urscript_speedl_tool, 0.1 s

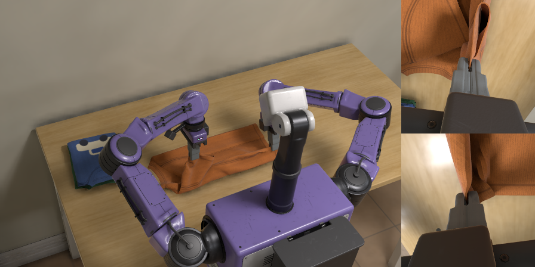R 295 1410 1376, 12 96 -25, -42 28 87, 3. L 17 1338 1258, 3 100 -6, 44 -7 -90, 3. Base. Camera 1466, 2 70 71, 100 -3 0

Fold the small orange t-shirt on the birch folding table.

speedl(in_tool([0.001, 0.029, -0.003, 0.36, 0.00, 0.00]), a=5) # right
rq_move(254) # right
speedl(in_tool([0.000, -0.092, 0.041, -0.13, 0.03, -0.01]), a=5) # left
rq_move(253) # left
set_base([0.000, 0.000, 0.00])
